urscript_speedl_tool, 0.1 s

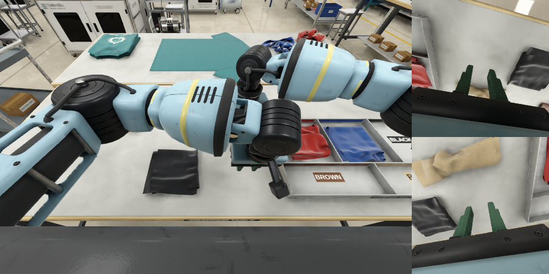R 116 403 351, 0 99 -12, 100 0 0, 30. L 113 399 208, 0 98 19, -100 0 0, 30. Base. Head 0 52. Camera 1361, 0 79 62, 100 0 0

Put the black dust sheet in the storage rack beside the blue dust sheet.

speedl(in_tool([0.000, 0.000, 0.000, 0.00, 0.00, 0.00]), a=5) # right
rq_move(185) # right
speedl(in_tool([0.000, 0.000, 0.000, 0.00, 0.00, 0.00]), a=5) # left
rq_move(185) # left
set_base([0.000, 0.000, 0.00])
set_head([0.00, 0.00])
